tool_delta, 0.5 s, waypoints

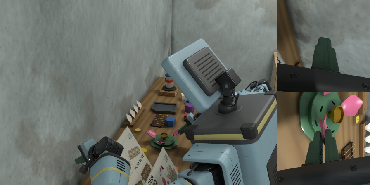R 224 1003 1697, -72 67 18, -65 -74 18, 6. L -252 755 1075, -65 57 51, -45 -82 34, 0. Base. Camera 1096, -1 40 92, 100 2 0

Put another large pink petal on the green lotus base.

R501490505500500500494 L500500501 B500500500
